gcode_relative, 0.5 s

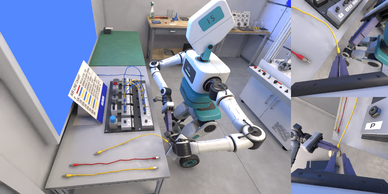R 324 315 54, 4 87 -49, 8 -49 -87, 24. L 329 405 23, -8 -57 -82, -67 -57 46, 4. Base. Camera 587 862 816, -13 -75 -65, -99 12 6

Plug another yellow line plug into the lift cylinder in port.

T1 G91 G1 X2.3 Y8.4 Z-2.8
T2 G91 G1 X-14.6 Y-6.8 Z-4.7 A-2.6 B-2.5 C-2.5 S0.4
